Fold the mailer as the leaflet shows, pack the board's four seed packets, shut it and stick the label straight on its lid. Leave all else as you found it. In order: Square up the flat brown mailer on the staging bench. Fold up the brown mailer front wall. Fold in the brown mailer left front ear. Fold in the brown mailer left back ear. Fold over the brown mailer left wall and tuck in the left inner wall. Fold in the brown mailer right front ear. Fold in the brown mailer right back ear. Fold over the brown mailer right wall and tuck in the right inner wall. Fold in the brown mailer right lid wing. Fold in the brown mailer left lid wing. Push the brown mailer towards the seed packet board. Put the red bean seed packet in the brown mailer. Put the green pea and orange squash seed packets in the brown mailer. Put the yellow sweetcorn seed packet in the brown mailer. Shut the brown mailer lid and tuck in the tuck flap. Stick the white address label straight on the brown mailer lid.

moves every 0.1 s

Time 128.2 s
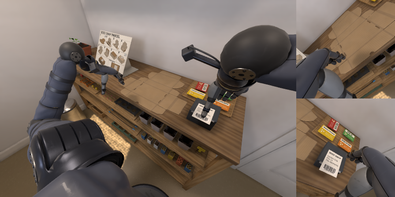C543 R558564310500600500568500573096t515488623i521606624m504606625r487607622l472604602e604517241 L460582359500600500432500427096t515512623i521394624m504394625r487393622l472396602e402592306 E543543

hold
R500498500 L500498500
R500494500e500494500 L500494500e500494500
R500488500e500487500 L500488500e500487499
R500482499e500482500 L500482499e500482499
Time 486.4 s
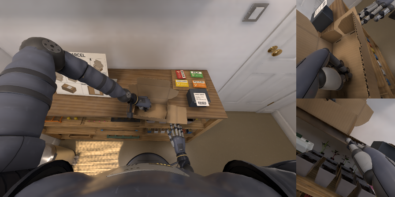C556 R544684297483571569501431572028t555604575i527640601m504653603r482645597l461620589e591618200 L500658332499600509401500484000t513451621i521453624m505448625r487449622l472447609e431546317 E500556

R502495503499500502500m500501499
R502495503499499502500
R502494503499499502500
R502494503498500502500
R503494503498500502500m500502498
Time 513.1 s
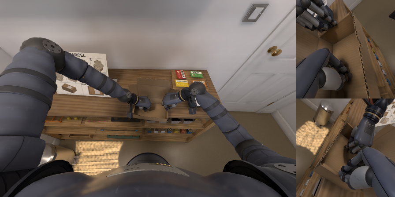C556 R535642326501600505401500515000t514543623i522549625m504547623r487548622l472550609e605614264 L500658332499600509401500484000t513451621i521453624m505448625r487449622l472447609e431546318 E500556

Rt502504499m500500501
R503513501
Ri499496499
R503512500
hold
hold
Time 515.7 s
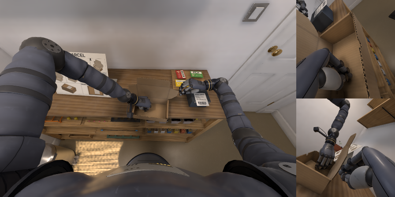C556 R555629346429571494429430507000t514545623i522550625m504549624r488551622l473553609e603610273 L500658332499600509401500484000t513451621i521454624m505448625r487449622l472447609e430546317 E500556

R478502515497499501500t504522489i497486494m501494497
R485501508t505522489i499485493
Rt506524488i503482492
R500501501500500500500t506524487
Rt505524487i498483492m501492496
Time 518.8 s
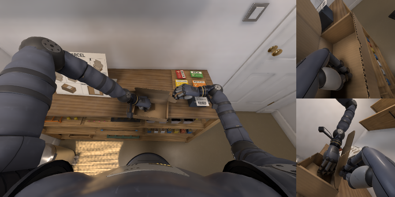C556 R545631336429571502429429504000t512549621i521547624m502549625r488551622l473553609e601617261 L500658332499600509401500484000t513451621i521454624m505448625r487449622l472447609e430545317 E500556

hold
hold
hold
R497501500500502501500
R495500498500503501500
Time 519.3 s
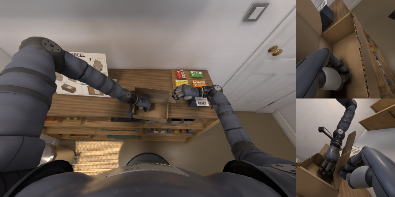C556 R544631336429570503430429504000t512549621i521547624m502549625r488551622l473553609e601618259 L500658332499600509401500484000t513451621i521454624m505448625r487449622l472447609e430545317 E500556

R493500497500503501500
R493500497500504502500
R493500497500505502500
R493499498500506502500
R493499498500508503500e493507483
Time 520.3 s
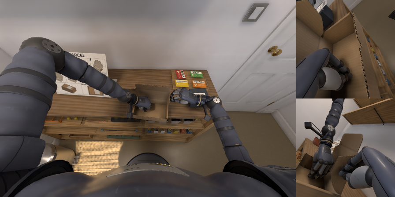C556 R539630333427565523439424523000t512549621i521547624m502549625r488551622l473553609e597624243 L500658332499600509401500484000t513451621i521454624m505448625r487449622l472447609e430546317 E500556

R494500500501511502500
R494500501501511501500
R494501501501511501500
R494501502501511502500
R494501502501511501500e485506482
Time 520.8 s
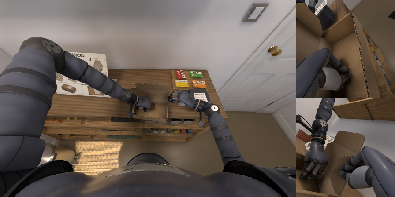C556 R537630334432562538447422533000t512549621i521547624m502549625r488551622l473553609e593626233 L500658332499600509401500484000t513451621i521454624m505448625r487449622l472447609e430546317 E500556

R493501502501511501500 L497509500
R493501502501511501500
R493501502501510501500
R492501502502510501500
R493500502501509501500
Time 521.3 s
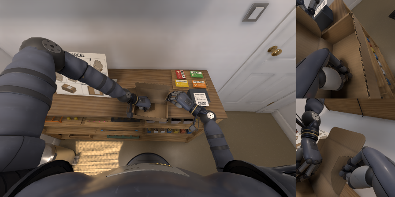C556 R535630334440560553456420541000t512549621i521547624m502549625r488551622l473553609e585628224 L499658332499600509401500484000t513451621i521454624m505448625r487449622l472447609e430546317 E500556

R494500501500505500500
hold
hold
R498501502500500500500
Re508498502
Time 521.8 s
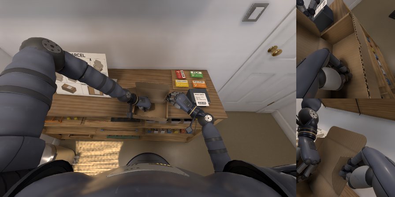C556 R534630334442560556458420543000t512549621i521547624m502549625r488551622l473553609e583628222 L500658332499600509401500484000t513451621i521454624m505448625r487449622l472447609e430546317 E500556

Re522494504
Re531490507
Re531488508
Re529487509
R497501502e525488509
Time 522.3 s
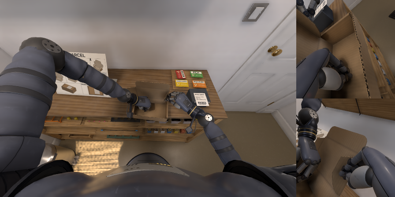C556 R534630334442560556458420543000t512549621i521547624m502549625r488551622l473553609e598623225 L499658332499600509401500484000t513451621i521454624m505448625r487449622l472447609e430546317 E500556

R496502502500504500500e513493503
R494502502500509500500
R493502502500512500500
R493502503501512500500
R493502503501512500500
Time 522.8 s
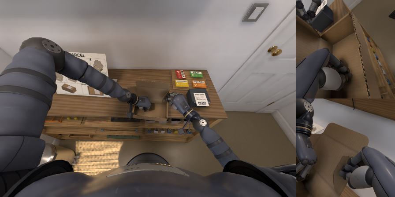C556 R532631335453559566467419549000t512549621i521547624m502549625r488551622l473553609e600621223 L500658332499600509401500484000t513451621i521454624m505448625r487449622l472447609e430546317 E500556

R492502503500512500500
R493501503500512501500
R495502503501512501500
R494502504500512500500
R494501505500511499500
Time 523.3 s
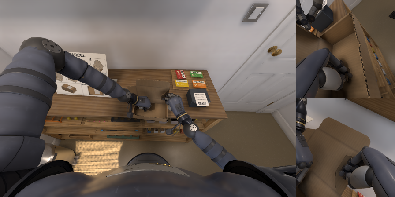C556 R530631336468558575479419555000t512549621i521547624m502549625r488551622l473553609e605619228 L500658332499600509401500484000t513451621i521454624m505448625r487449622l472447609e431546317 E500556

R495502506500511499500
R495502506499512499500e484510502 Lt508470481
R495502506499512499500
R495501506499512499500
R495501506499512499500
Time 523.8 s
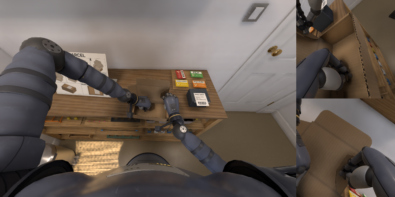C556 R528631338487560579491420559000t512550621i521547624m502549625r488551622l473553609e595625228 L500658332499600509401500484000t513451621i521454624m505448625r487449622l472447609e430546317 E500556

R496501507499511499500
R496501508499510499500
R497501508499508499500
R498501508499507500500
R498502508498508500500
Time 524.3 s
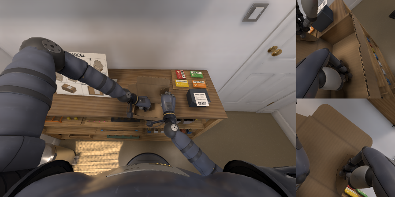C556 R527632341500561579500421561000t512550621i521547624m502549625r488551622l473553609e583629229 L500658332499600509401500484000t513451621i521454624m505448625r487449622l472447609e431546317 E500556

R498502508498508500500
R498501507499507500500
R499501505499505500500
hold
hold
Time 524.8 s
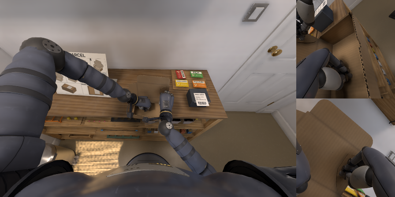C556 R527632343508562578506422562000t512550621i521547624m502549625r488551622l473553609e575631230 L500658332499600509401500484000t513451621i521454624m505448625r487449622l472447609e431546317 E500556

R500501496499499500500
R500501489498499500500e507498492
R500502485497499500500
R500502485497499500500
R499502485495499500500
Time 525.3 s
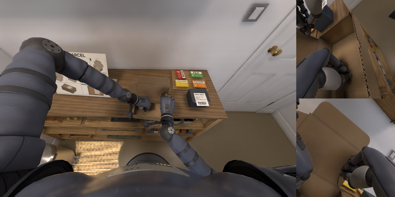C556 R527632336506566575505425566000t512550621i521547624m502549625r488551622l473553609e577630225 L500658332499600509401500484000t513451621i521454624m505448625r487449622l472447609e431546317 E500556

R498501486494498501500
R498501486494498501500
R499502486494499500500
R499502486494499500500
R498501487494498500500 L497507498
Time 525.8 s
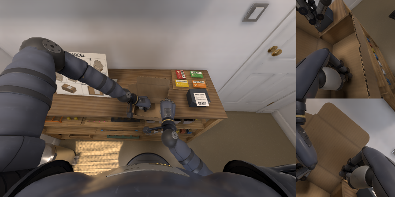C556 R526633327503574567503433574000t512550621i521547624m502549625r488551622l473553609e579629220 L500658332499600509401500484000t513451621i521454624m505448625r487449622l472447609e431546317 E500556

R497503492494498500500 L496497497499501500500
R496505497494498500500 L495485495499502499500
R495503499493498500500 L495474496499503497500
R495503498493498500500 L493472495499504496500
R495504498493498500500 L490473495500504494500
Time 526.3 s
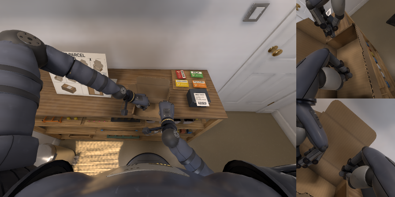C556 R524635324501582558500442582000t512550621i521547624m502549625r488551622l473553609e579629220 L497648329504600507401504489000t513451621i521453624m505447625r487449622l472447609e423540314 E500556

R495505499493498500500 L488474495500505493500
R495504499493498500500 L487476496499505493500
R495504499493497500500e502502511 L485479497499505493500
R496505501493497500500 L480485500499505493500
R497507503493498499500 L475491502498506492500
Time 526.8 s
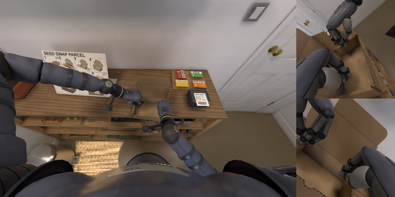C556 R521638324498589546496454589000t512550621i521547624m502549625r488551622l473553609e579630225 L488636328518598505402518498000t513451621i521453624m505447625r487449622l472447609e401543304 E500556

R496507504494498499500 L472494505497506492500
R495507504493498500500 L471495506498505492500
R496507504493498500500 L472495505498505491500
R497508503493498499500 L472495504498506491500
R497507503493498499500 L472494505498506492500
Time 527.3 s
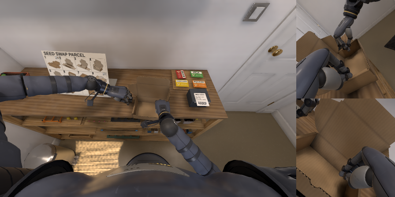C556 R519642325498594534492466594000t512550621i521547624m502549625r488551622l473553609e577631232 L473633330534594499406534508000t513451621i521453624m505447625r487449622l472447609e386555291 E500556

R496507504493498500500 L473495507498505492500
R496507505494498500500 L479496513497505491500
R497507504494498500500 L485497520496505491500
R498508505493498499500 L490498526496504491500
R498509505493498499500 L494499529496504491500
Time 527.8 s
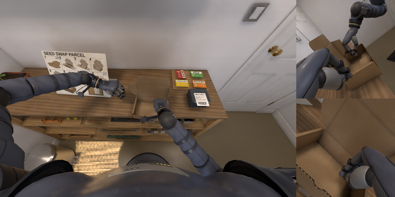C556 R517647327498598522489478597000t512550621i521547624m502549625r488551622l473553609e575631238 L464630340549587490414550513000t513451621i521453624m505447625r487449622l472447609e387562291 E500556

R498509506493498499500 L498500528497504492500
R498510506493499499500 L503501527497503494500
R498510506493499499500e501498517 L506501527497502496500
R499510506493498500500 L510501526497501497500
R500510507493498499500e505496519 L515500521498501498500
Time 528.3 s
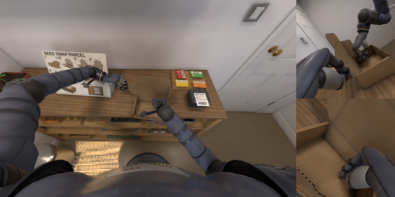C556 R516652330499600509485491598000t512550621i521547624m502549625r488551622l473553609e575631246 L468630354557581482420559514000t513451621i521453624m505447625r487449622l472447609e403570302 E500556

R498510507493499499500e504496520 L519501515499501499500
R498510506493499499500 L523501509
R498509505494498499500 L524500505501501500500
R499505503496499500500 L516499502
hold
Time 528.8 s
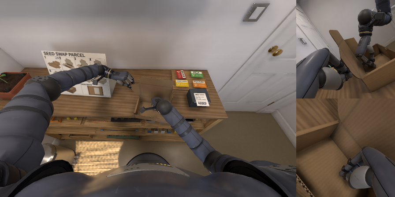C556 R516657333500600498483502599000t512550621i521547624m502549625r488551622l473553609e575629254 L478630358557580481421559515000t513451621i521453624m505447625r487449622l472447609e413573307 E500556

R500500500
hold
hold
hold
R500500499
R501499498
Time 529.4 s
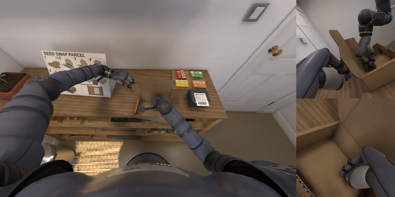C556 R516657332500600499483501599000t512550621i521547624m502549625r488551622l473553609e575629254 L478630358557580482421559515000t513451621i521453624m505447625r487449622l472447609e413573307 E500556

hold
hold
hold
R500502500
R500506500
R500509500
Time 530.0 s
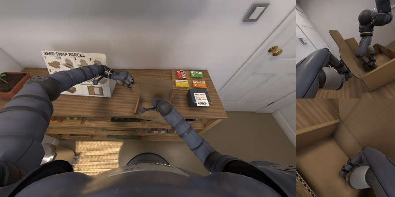C556 R516658332500600499483501599000t512550621i521547624m502549624r488551622l473553609e575629253 L478630358557580482421559515000t513451621i521453624m505447625r487449622l472447609e413573307 E500556

R500510500
R500511499
hold
hold
hold
R500510499
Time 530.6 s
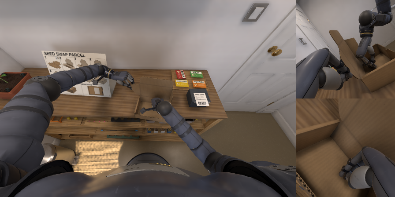C556 R516658333499600500483500599000t512550621i521547624m502548624r488551622l473553609e575630253 L478630358557580482421559516000t513451621i521453624m505447625r487449622l472447609e413573308 E500556

hold
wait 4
L501501503499499500500
L501501505499499501500
L502501506499499501500
L503501507499498501500
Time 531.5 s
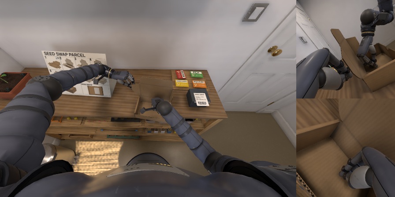C556 R516658333499600500483500599000t512550621i521547624m502548624r488551622l473553609e575630253 L478630360556581482420559514000t513451621i521453624m505447625r487449622l472447609e414573308 E500556

L503501506498498501500
L504501503
L505501501499499500500
L505501500498499500500
L505501499
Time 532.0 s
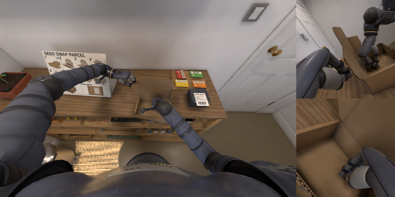C556 R516658333499600500483500599000t512550621i521547624m502548624r488551622l473553609e575630253 L481630360556581480419558510000t513451621i521453624m505447625r487449622l472447609e415573309 E500556

L505502498
L504502499499500500500
L503501499
L502501497
L500501496500501500500
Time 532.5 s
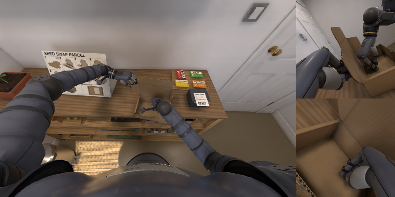C556 R516658333499600500483500599000t512550621i521547624m502548624r488551622l473553609e575630253 L483631358556580480419558510000t513451621i521453624m505447625r487449622l472447609e414573308 E500556

L498501496501502499500
L499501496501502499500
L499501496
L499501495501501499500
L499501495501502499500
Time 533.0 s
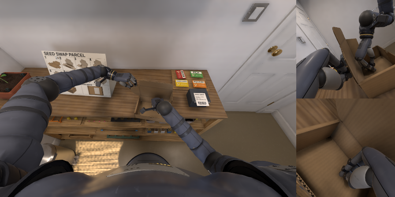C556 R516658333499600500483500599000t512550621i521547624m502548624r488551622l473553609e575630253 L482631355557580480421559513000t513451621i521453624m505447625r487449622l472447609e411573307 E500556

L499501495
L499502495500502499500
Rm503492496 L499502495
L500502496501501499500
L500502495501501499500
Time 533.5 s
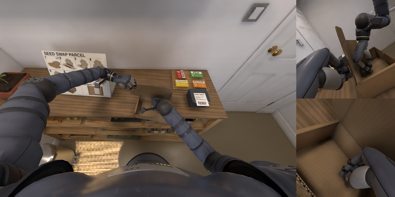C556 R516658333500600500483500599000t513549621i521546624m505549624r488551622l473553609e575630253 L482631352557579480422560516000t513451621i521453624m505447625r487449622l472447609e409573306 E500556

Rm500490495 L500503495501501498500
L500503495
L501503494500501499500
L501503494500501498500
R501509498t508528482 L500503494501501498500
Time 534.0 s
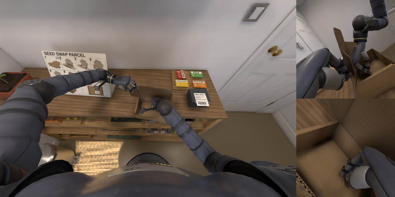C556 R515658333499600500483500599000t512550621i521546624m502548623r488551622l473553609e575630253 L482632349560578480424563518000t512451621i521453624m505447625r487449622l472447609e407574304 E500556

L500503494
R501510498 L500503495500501499500
L501503495500500498500
L501503494500499497500
L501503494499499496500
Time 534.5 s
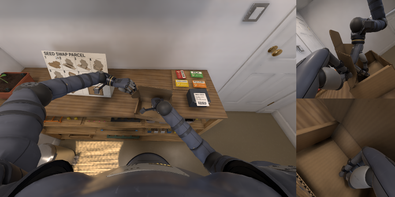C556 R515658333499600500483500599000t512550620i521546624m502548623r488551622l473553609e575630253 L482633346562576481427565519000t512451621i521453624m505447625r487449622l472447609e405575303 E500556

L502503495498498496500
L502502495498498496500
L502502495499498495500
L502502495499498495500
L502502495499498496500
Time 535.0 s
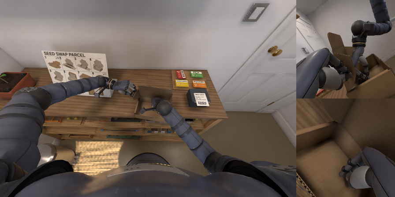C556 R515658333499600500483500599000t512550620i521546624m502548623r488551622l473553609e575630253 L483633343569570482431571514000t512451621i521453624m505447625r487449622l472447609e403578300 E500556

L502503494499498496500
L503503494499498496500
L502502495498498496500
L503502495498498496500
L504502495499497496500
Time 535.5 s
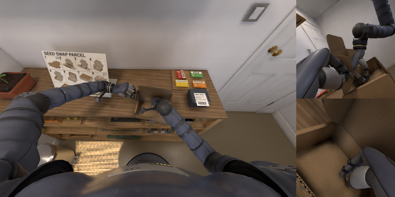C556 R516658333499600500483500599000t512550620i521546624m502548623r488551622l473553609e575630253 L484634340575564483436577510000t512451621i521453624m505448625r487449622l472447609e401581297 E500556

L505502496500495496500
L505501497501492497500
L506500497501491497500
L507500497500491497500
L507501497500492497500
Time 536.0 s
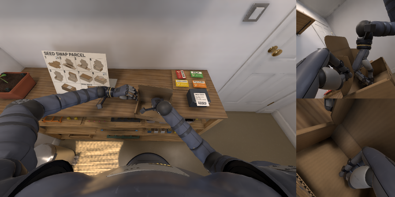C556 R516658333499600500483500599000t512550620i521546624m502548623r488551622l473553609e575630253 L487634339580560495440580501000t512451621i521453624m505448625r487449622l472447609e396584291 E500556

L507501497501491497500
L507500497501491497500
L507501497501491497500
L507501498501491497500
L507501498500491497500e495506489
